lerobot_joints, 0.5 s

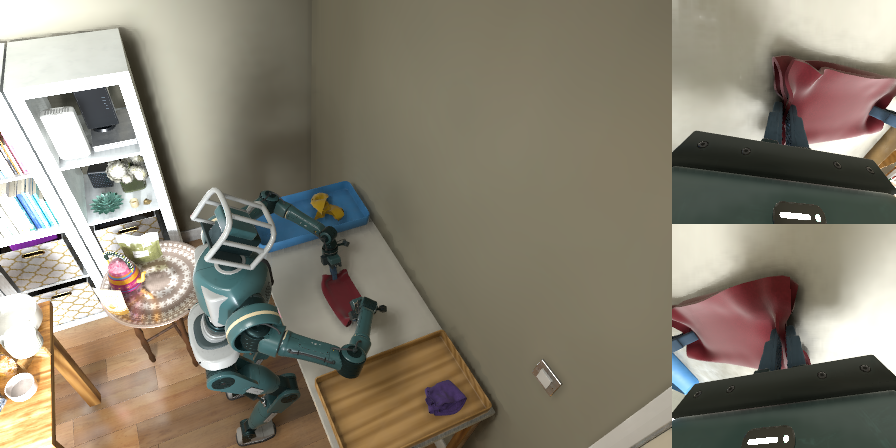R joints 79 36 -104 90 -84 53 48, 474 -90 779, -1 38 -93, 3 -93 -38, 9. L joints 63 44 -82 95 -96 64 49, 466 133 780, 2 -37 -93, 3 -93 38, 7. Torso joints 355. Base. Camera -39 -993 2451, 28 62 -73, 93 -36 4
{"right_j1.pos": 79.1, "right_j2.pos": 35.6, "right_j3.pos": -103.6, "right_j4.pos": 90.0, "right_j5.pos": -83.8, "right_j6.pos": 52.7, "right_j7.pos": 47.7, "right_grip.pos": 8, "left_j1.pos": 63.4, "left_j2.pos": 43.9, "left_j3.pos": -82.2, "left_j4.pos": 94.9, "left_j5.pos": -95.7, "left_j6.pos": 63.5, "left_j7.pos": 48.9, "left_grip.pos": 6, "t1.pos": 355.2, "forward.pos": 0.0, "left.pos": 0.0, "turn_left.pos": 0.0}

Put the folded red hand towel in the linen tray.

{"right_j1.pos": 82.2, "right_j2.pos": 37.5, "right_j3.pos": -103.7, "right_j4.pos": 93.6, "right_j5.pos": -82.7, "right_j6.pos": 54.6, "right_j7.pos": 49.5, "right_grip.pos": 4, "left_j1.pos": 65.5, "left_j2.pos": 45.0, "left_j3.pos": -81.3, "left_j4.pos": 98.1, "left_j5.pos": -94.9, "left_j6.pos": 66.2, "left_j7.pos": 51.3, "left_grip.pos": 5, "t1.pos": 358.4, "forward.pos": 0.0, "left.pos": 0.0, "turn_left.pos": 0.0}
